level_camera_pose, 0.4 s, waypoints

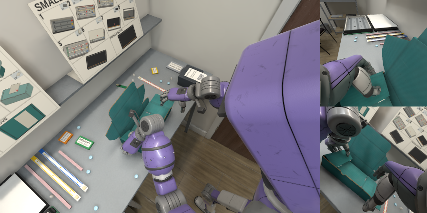R 60 635 424, -12 99 8, -93 -14 35, 84, tips 15 -3 125, 21 96 126, 4 96 125, -12 97 122. L -145 717 293, -28 83 49, 49 -31 81, 34, tips 17 -22 123, 21 -69 125, 4 -71 125, -12 -71 122. Base. Camera 1620, 0 83 56, 100 0 0
R515659356488599508407486535084t500500500i500500500m500500500r500500500 L464679323472583549549469581034t500500500i500500500m500500500r500500500 B500500500

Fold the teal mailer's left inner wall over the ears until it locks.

R515659356489599507407487535083i500499500 L464683323462585535552488585030t498497500i500501500m500501500r500501500
